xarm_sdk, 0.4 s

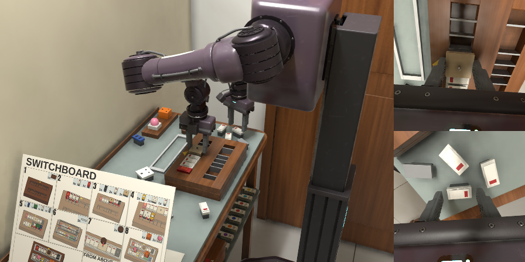R 269 -268 72, 0 0 -100, 92 -39 0, 56. L 334 -45 93, 1 0 -100, -100 -2 -1, 44. Base. Camera -170 1081 935, 35 -77 -53, -91 -40 -1
right.set_servo_cartesian([269.0, -267.8, 71.7, 179.9, 0.1, 67.2])
right.set_gripper_position(430)
left.set_servo_cartesian([334.1, -44.9, 93.3, -179.7, 0.2, -88.9])
left.set_gripper_position(338)
base.move(0.0, 0.0, 0.0)

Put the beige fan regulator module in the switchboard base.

right.set_servo_cartesian([269.0, -268.0, 71.8, 179.9, 0.1, 67.2])
left.set_servo_cartesian([334.5, -46.7, 85.3, -179.7, 0.1, -88.9])
left.set_gripper_position(262)
